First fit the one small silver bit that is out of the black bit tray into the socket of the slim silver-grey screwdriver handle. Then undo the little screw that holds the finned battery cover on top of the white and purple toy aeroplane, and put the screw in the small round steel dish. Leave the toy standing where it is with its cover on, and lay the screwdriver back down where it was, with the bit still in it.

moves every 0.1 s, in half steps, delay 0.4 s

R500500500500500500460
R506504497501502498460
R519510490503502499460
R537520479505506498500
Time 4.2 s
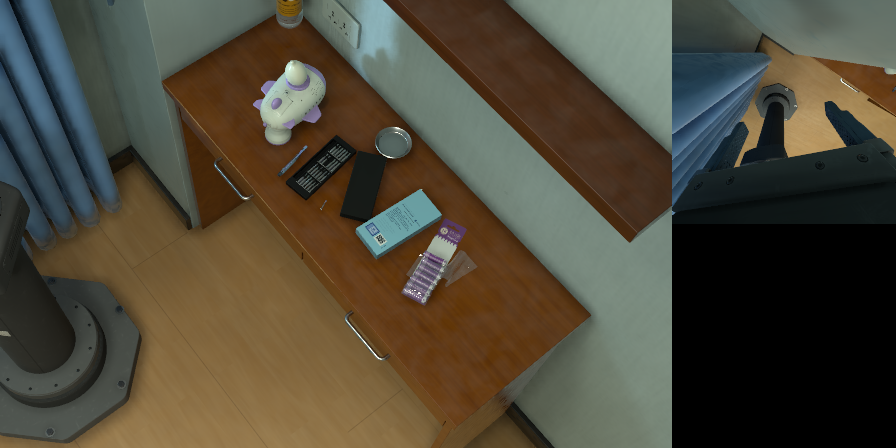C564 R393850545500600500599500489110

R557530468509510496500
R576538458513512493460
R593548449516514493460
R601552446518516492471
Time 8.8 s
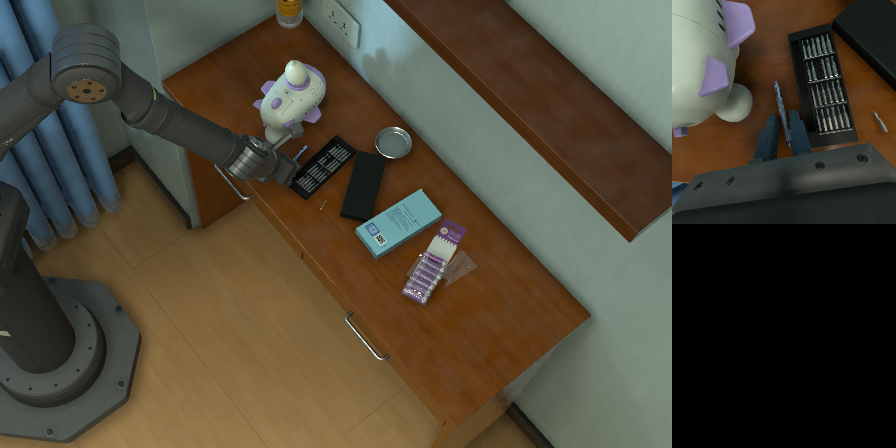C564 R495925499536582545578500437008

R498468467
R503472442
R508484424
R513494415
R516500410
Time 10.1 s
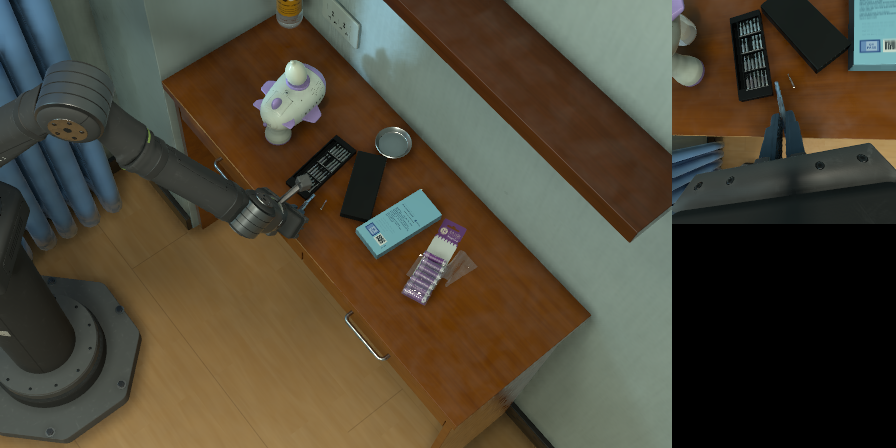C564 R499918464536582545578500437007

hold
hold
hold
R500500500500500500514
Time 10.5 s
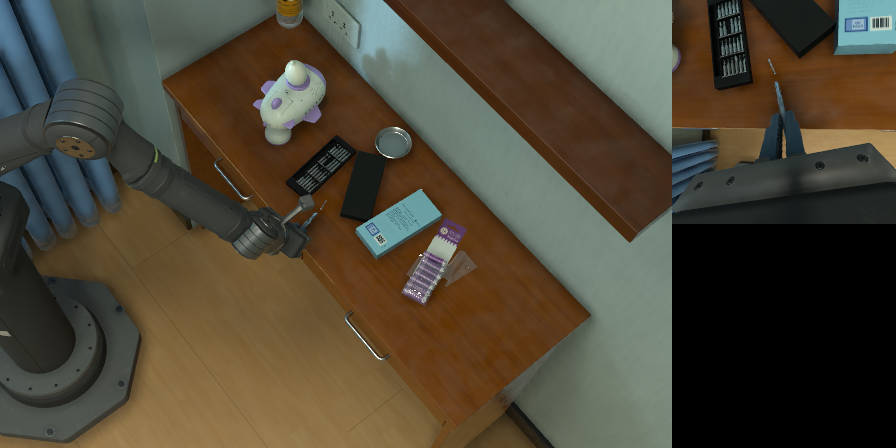C564 R500924458536582545578500437007

R500500500500500500510
hold
hold
hold
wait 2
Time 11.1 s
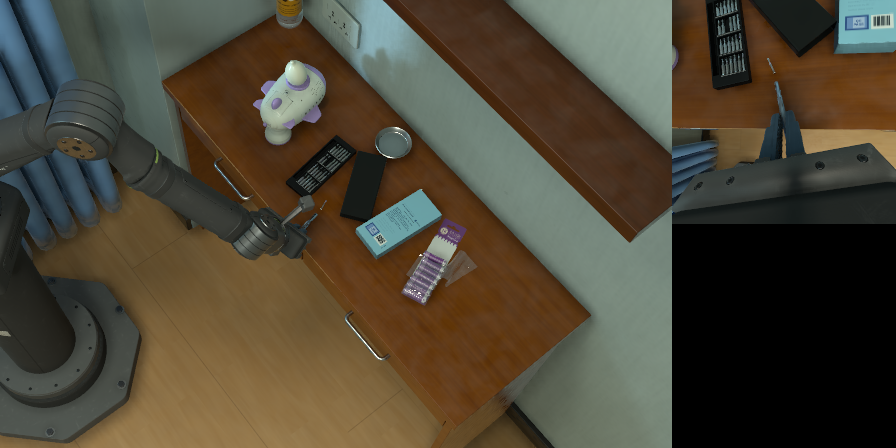C564 R500925458536582545578500437007

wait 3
R500494500
R500480500
R503472506495498504500
R511476517486494508500
R518484529479490513500
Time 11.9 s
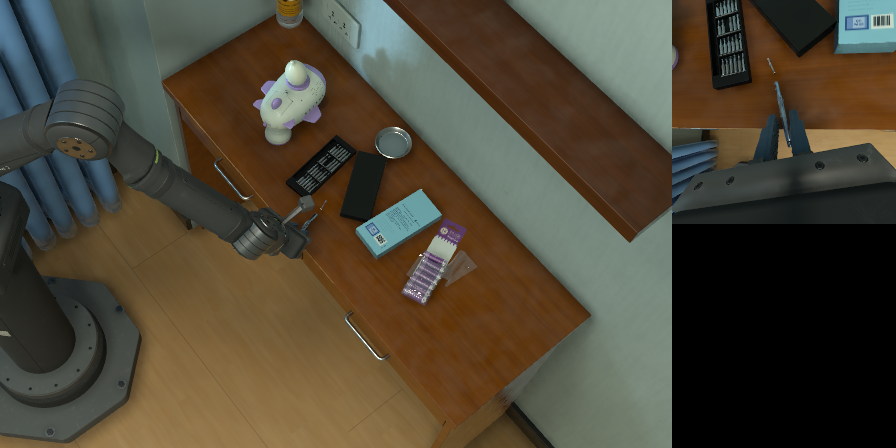C564 R500925458536582545578500437017

R524496531475490516500
R527502533471490518500
R525504532471488518500
R526502535471488518500
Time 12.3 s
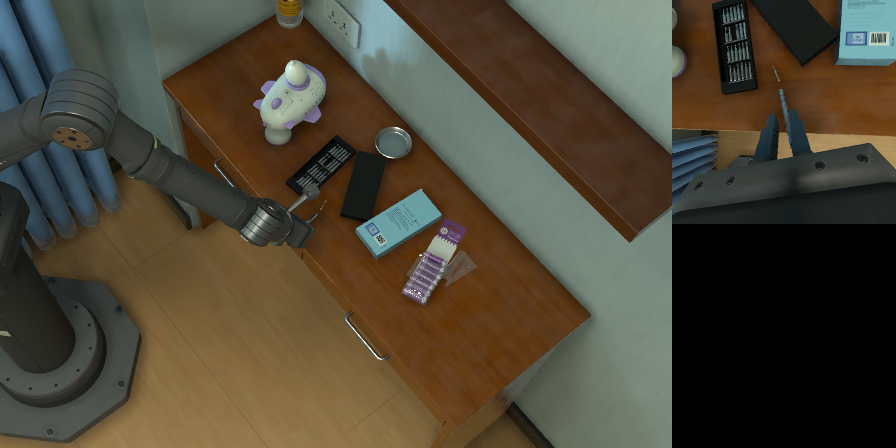C564 R502920461531586540580499439017

R524502531474490518500
R524500531472490517500
R523500529472488517500
R520504525479490513500
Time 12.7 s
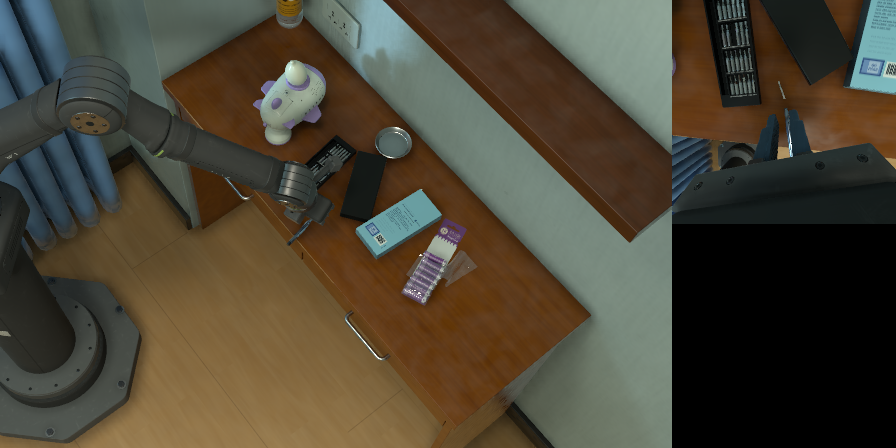C564 R507920468516596523585498447017

R513510514486496508500
R507510508493498505500
hold
R500502500
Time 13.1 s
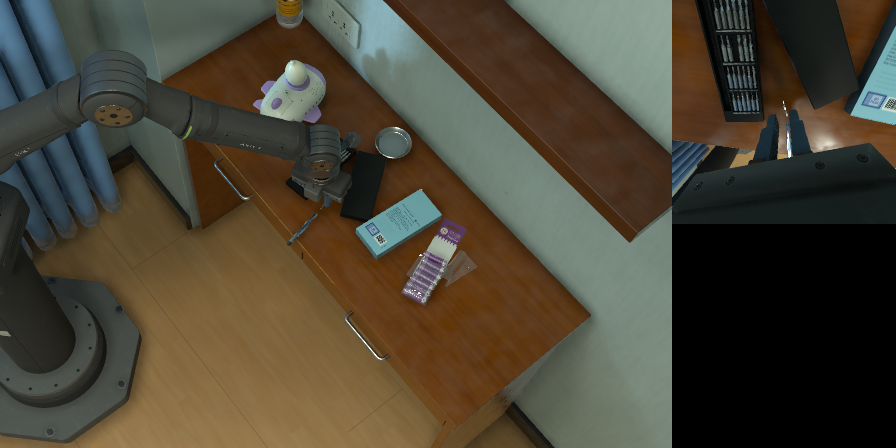C564 R512920475503600505589499454017

hold
hold
hold
R500512500500502500495
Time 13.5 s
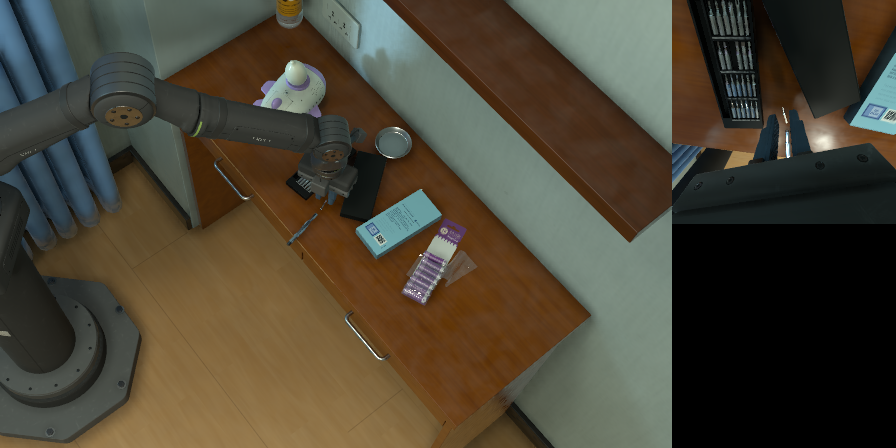C564 R513921476500600500590500455017

R500524500500504500500
R500524500
R500516500
R500510500
R500504500
hold
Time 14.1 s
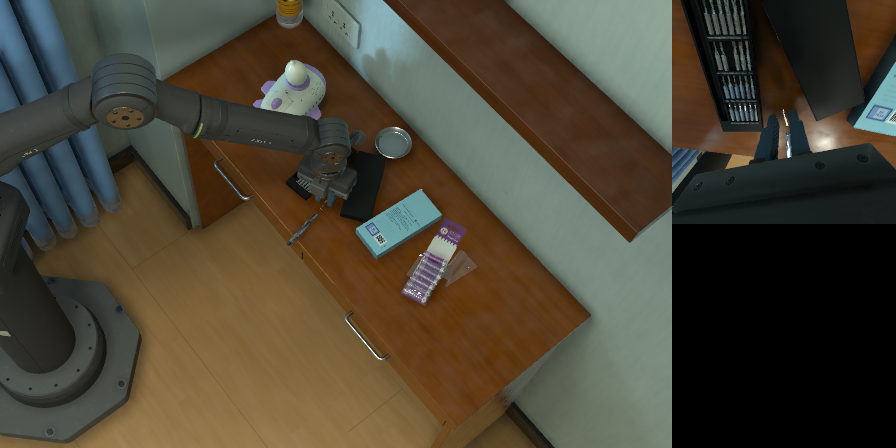C564 R513924476500600500589500454012

hold
R500500500500500500497
hold
hold
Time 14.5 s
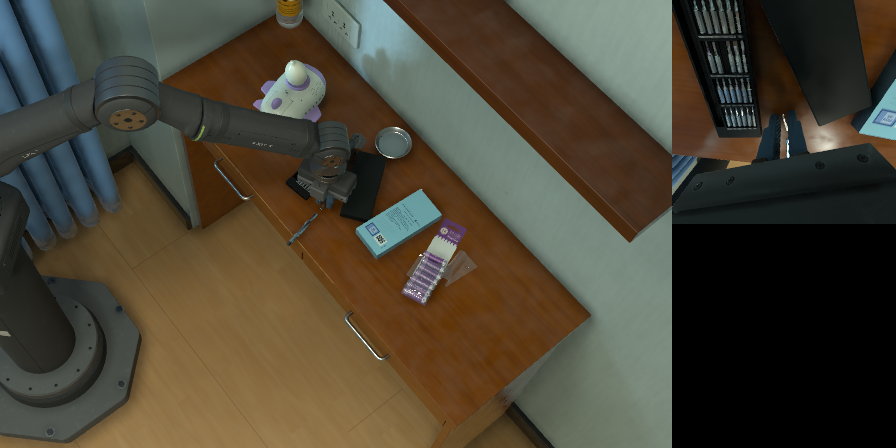C564 R513926476500600500589500454012

R500500500500500500497
hold
hold
hold
hold
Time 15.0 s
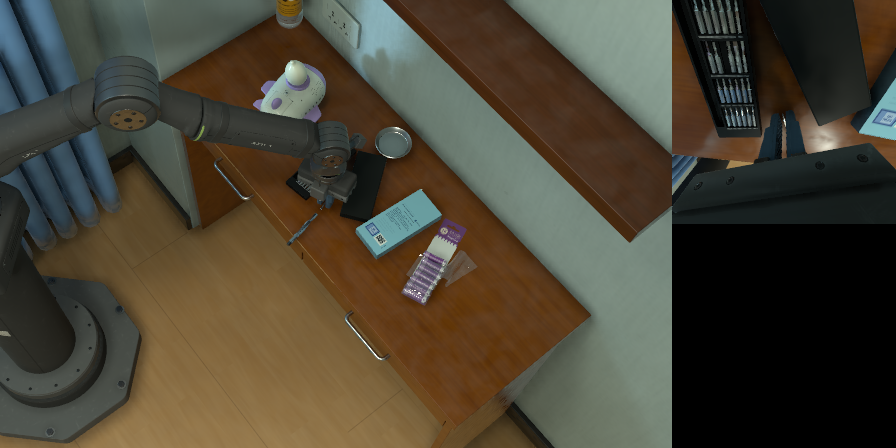C564 R513926476500600500589500454004

R500500500500500500496
hold
hold
R500500500500500500509
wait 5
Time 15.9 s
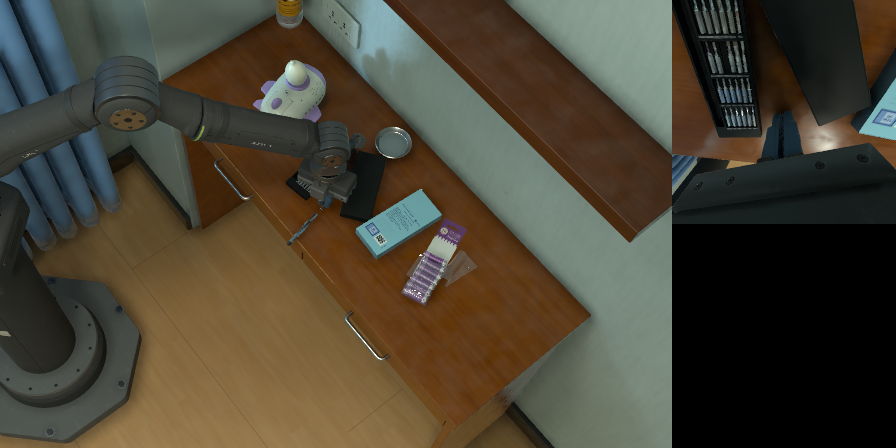C564 R513926476500600500589500454004

hold
R499492497504506497509
R498486495507514495500
R497488489511522492500
R495496488514526492500
R495502488511522492500
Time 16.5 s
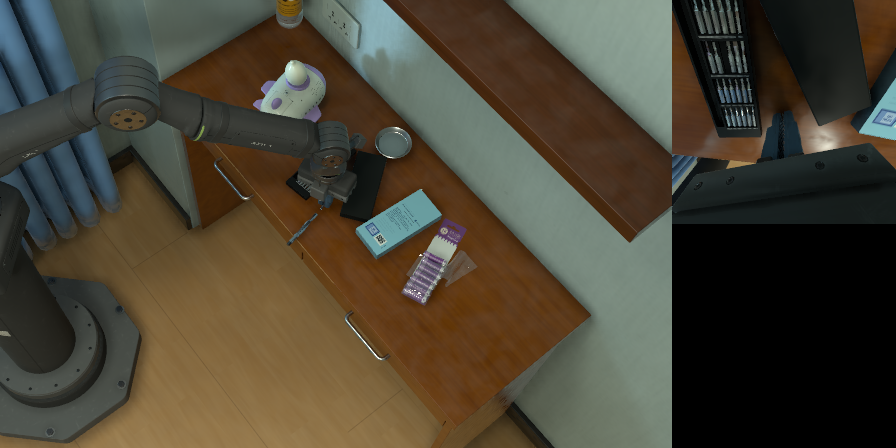C564 R513926476500600500588500453004

R497508494506512497500
R497506496
hold
hold
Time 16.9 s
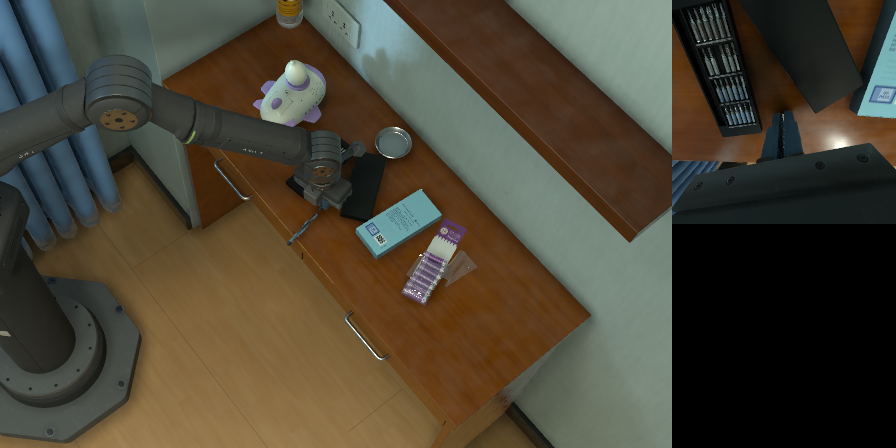C564 R512924474506599508580500440005

hold
R498500499
R497502496
R497500496
R497500496
hold
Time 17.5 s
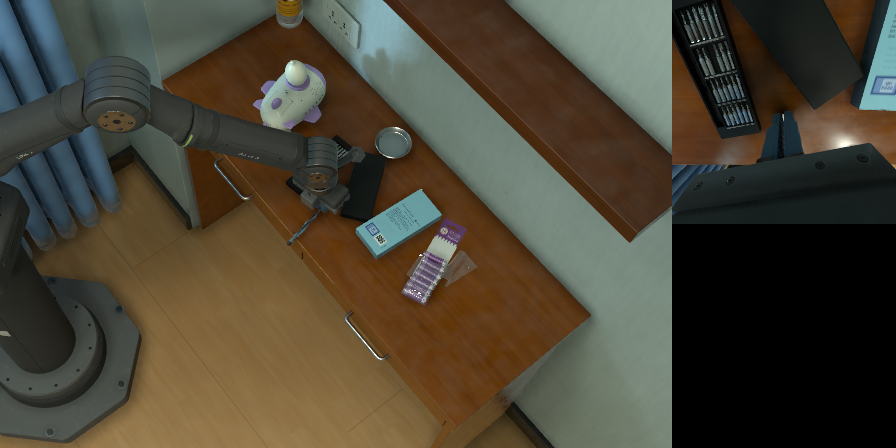C564 R512925473507599510578500437005

R499500497
R498500499
R497500498
R498498499
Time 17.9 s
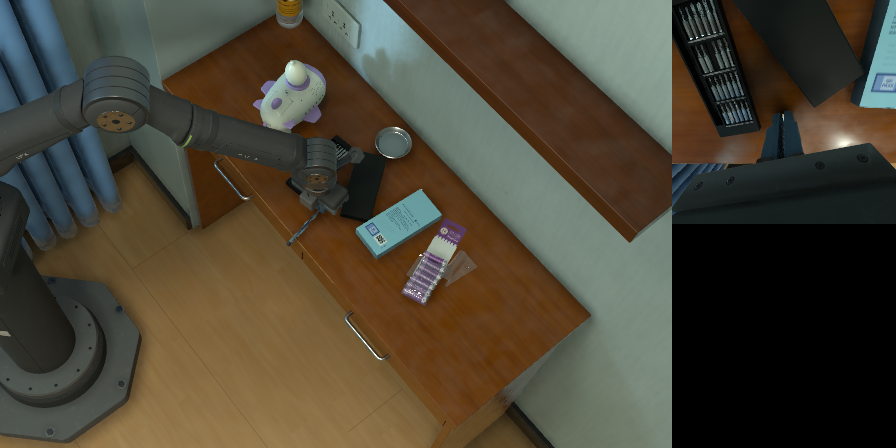C564 R511925473507599510578500437005

R499498497
R499498497497500501500
hold
R498500499495500504500
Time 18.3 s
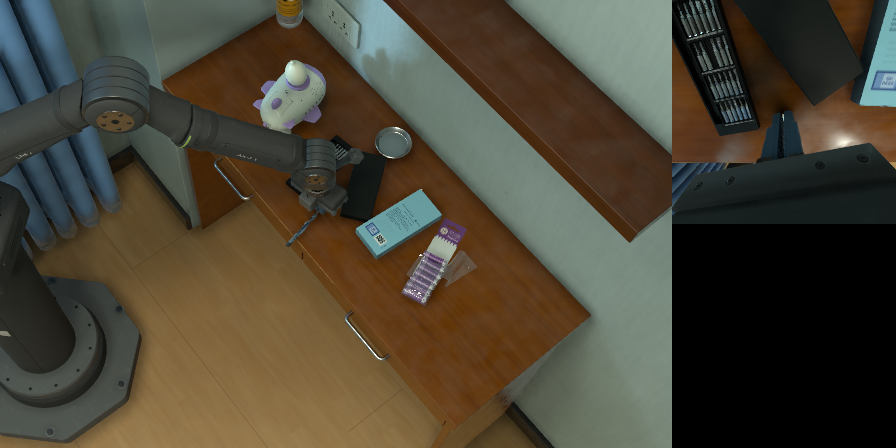C564 R511925472507599510578500437005

R498502499493500505500
hold
hold
hold
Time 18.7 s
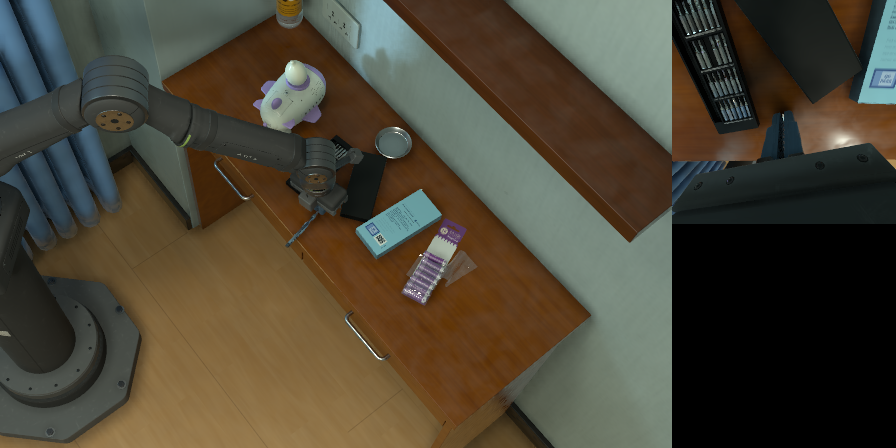C564 R511925472507599509578500437005

R498500499495500504500
R499502497492500507500
R497502496494500506500
R497500496
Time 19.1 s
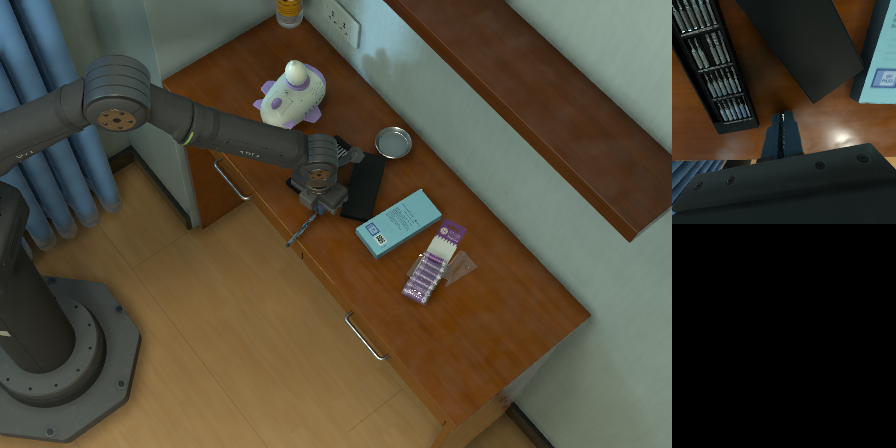C564 R511925472505600505578500437005

R496500495
hold
R499500497
hold
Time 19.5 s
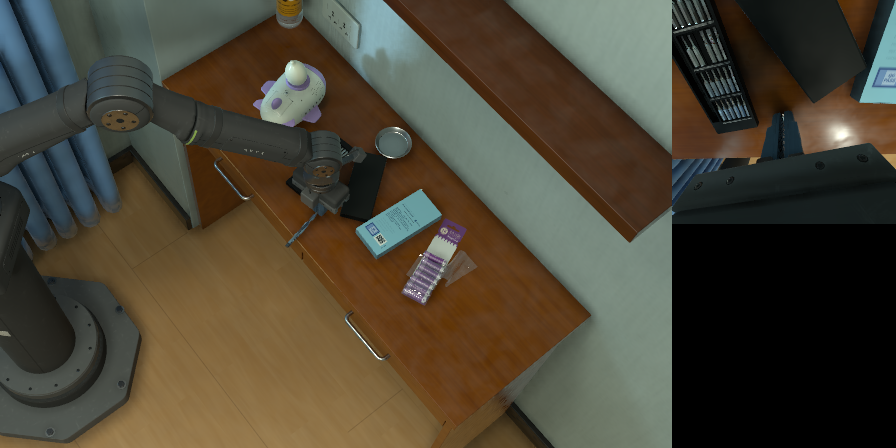C564 R510925471501600502578500437005

hold
hold
R500500500500500500516
hold
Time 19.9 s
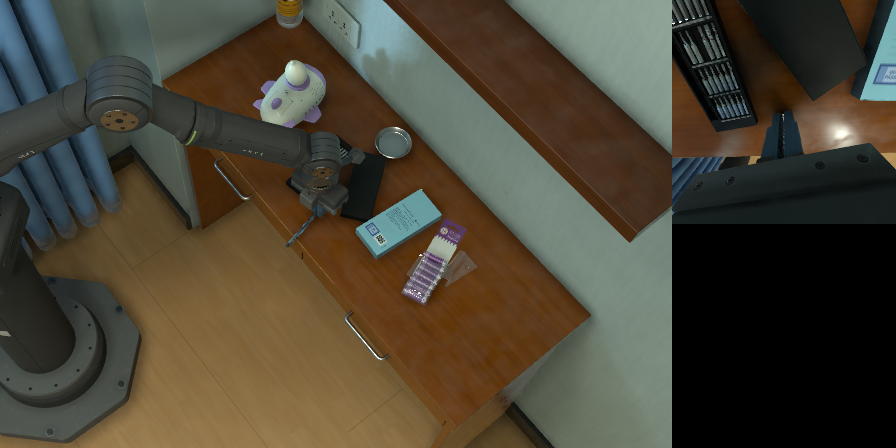C564 R510926470501600502578500437005

hold
hold
hold
hold
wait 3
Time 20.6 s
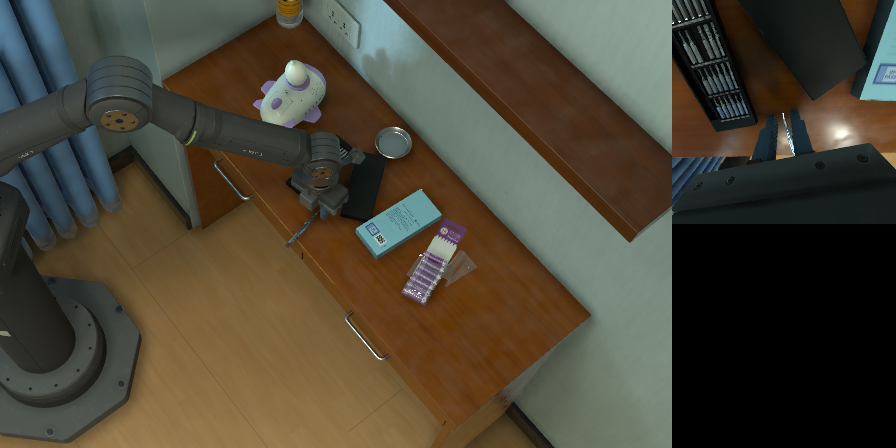C564 R510926470501600502578500437021

hold
R500498500
R500494500
R500488500500502500500
R500480500502504501500
R497470501506510506500
R495462502512522511500
R487460495520536518500
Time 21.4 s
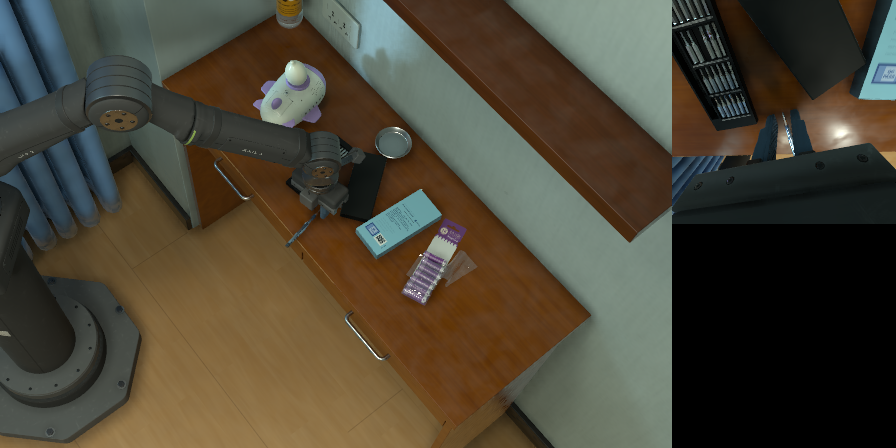C564 R510925470501600502578500437021

R476462485529550525500
R469470478534562533500
R464478473538570539500
R463482472539572540500
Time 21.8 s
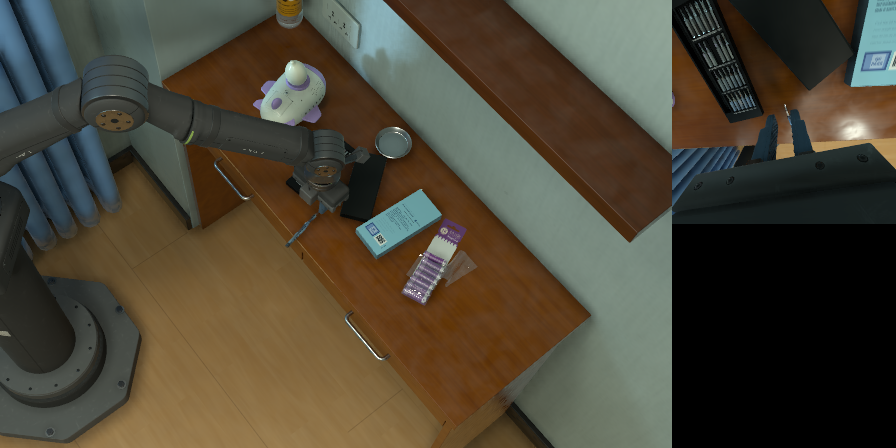C564 R509918471496600508569509428021

R463484468542574544500
R465484469541572546500
R467484468543572547500
R469486469543570547500
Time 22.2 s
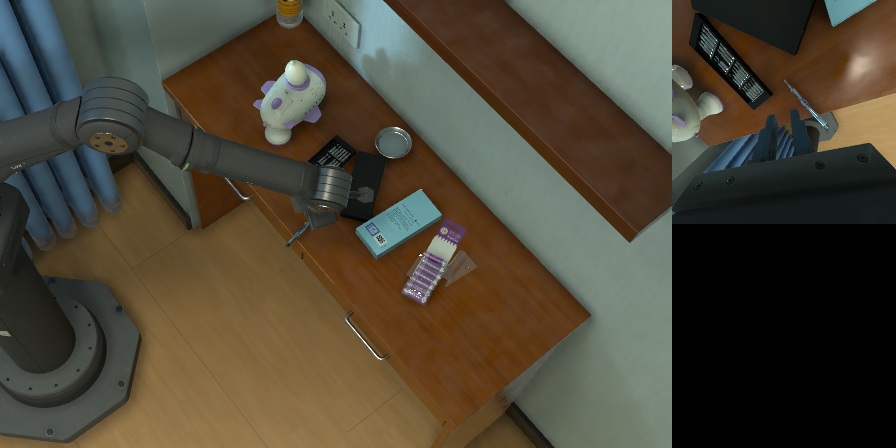C564 R502912466483591538524541412021

R471492466543570547500
R473502467544566545500
R476510466547566547500
R482520467550564546500
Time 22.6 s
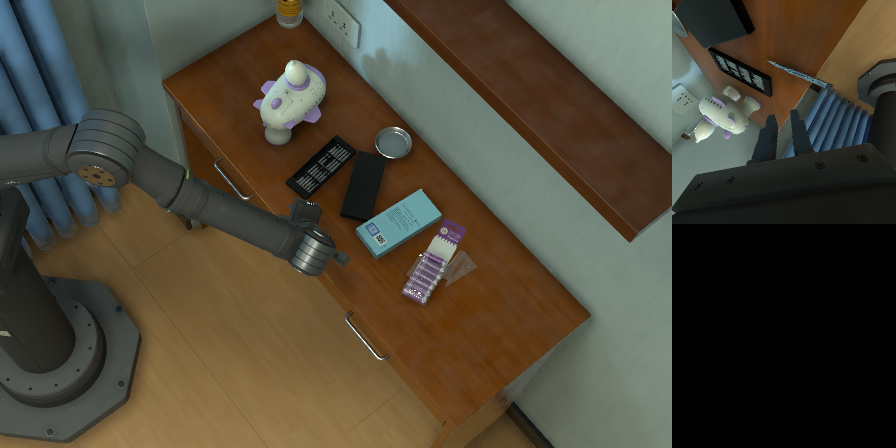C564 R495908459486568572462563433021

R485526469549564543500
R490534476548562541500
R498540483552560538500
R506546490550554534500
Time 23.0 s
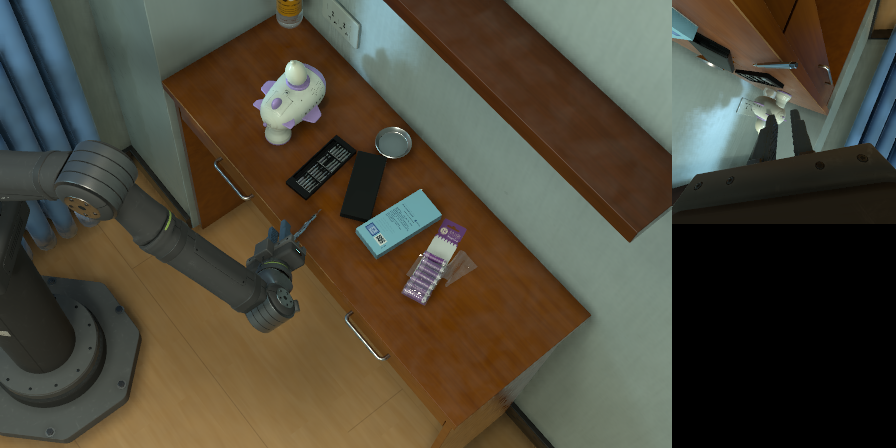C564 R489909452509539592418555485021

R514542496542546528500
R514536503532536520500
R510530506523524513500
R507522504513514505500
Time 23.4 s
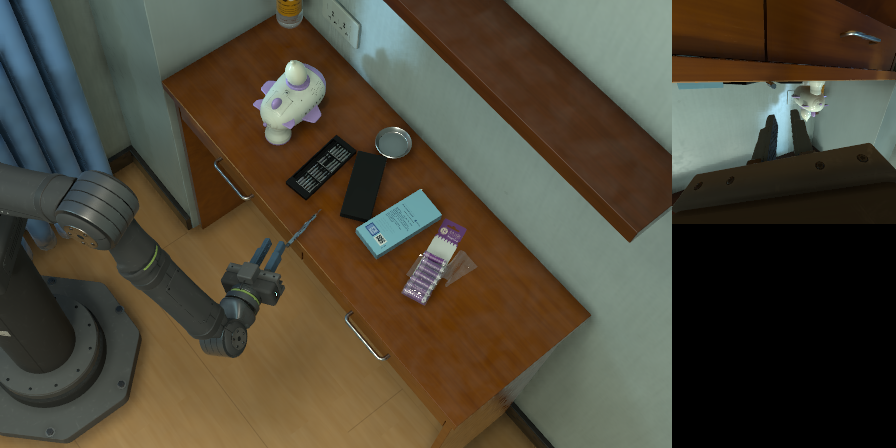C564 R488917447543512590411524539021

R503516502
R502508501
R502502501500500500500
hold
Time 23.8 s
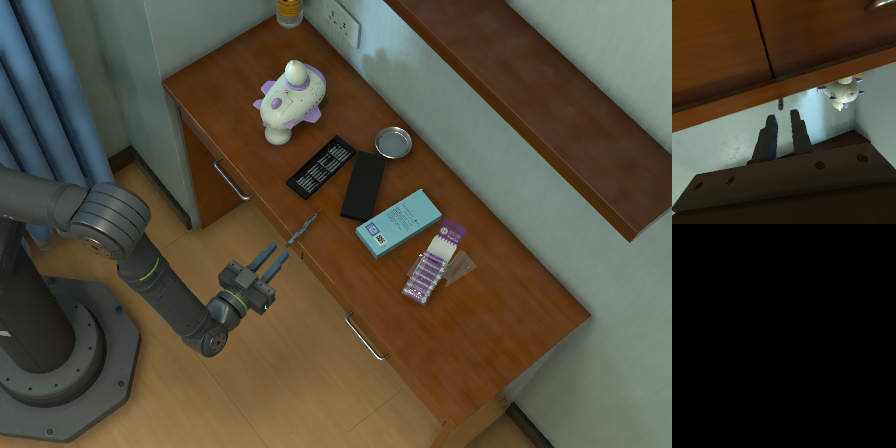C564 R491924447562501579421501562021

hold
hold
R507500508
R514500517
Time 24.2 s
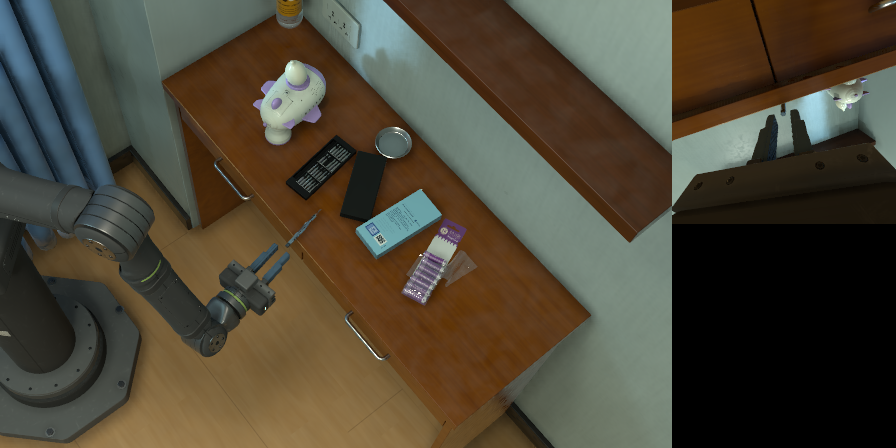C564 R491926447563500578422500563021

R520500522500498500500
R521500523
R518500521
R512500516
hold
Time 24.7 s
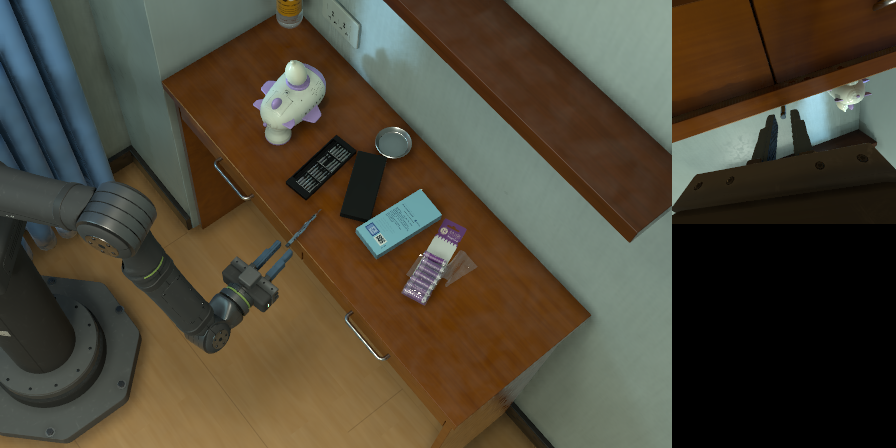C564 R493925450563500578422500563021

R502500501
hold
hold
R500500500500500500480
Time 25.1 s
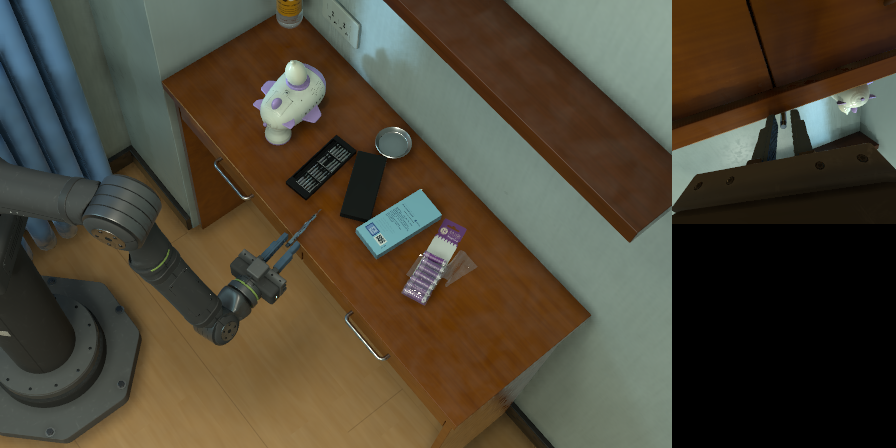C564 R496925454562500578422500562021

hold
hold
hold
hold
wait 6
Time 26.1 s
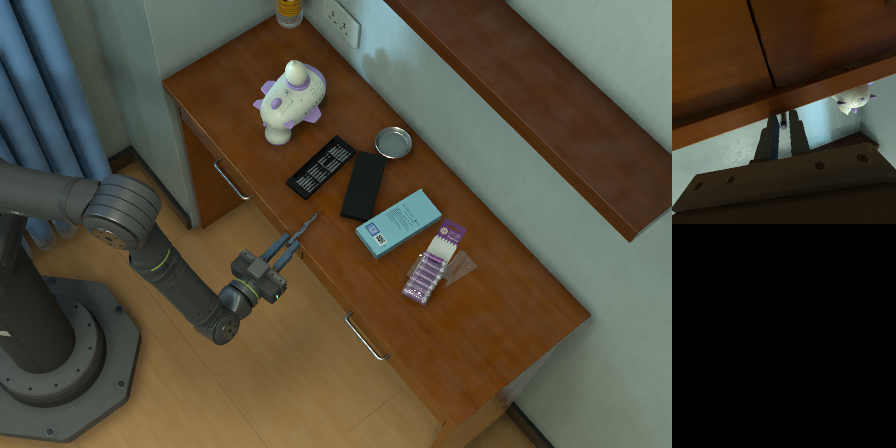C564 R497925454562500578422500562008

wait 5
R490496490500502500500
R477492480500504500500
R458492465500512500500
R442496456500520500500
R431498448500524500500
R434502454500522500500
